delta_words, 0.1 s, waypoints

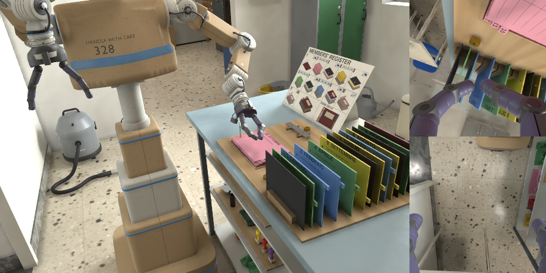R -420 286 852, 0 100 0, 94 0 34, 126, tips 0 -74 146, 0 74 147. L 129 558 1049, 27 55 -79, 79 35 51, 7, tips 0 11 146, 0 -12 147. Base. Camera 679, -5 46 89, 99 10 0

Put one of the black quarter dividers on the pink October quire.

R up 1 away 1 tipaway 0 L left 3 down 31 near 104 tipaway 10 cw 12 tipright 13t500500500i500500499 B500500500
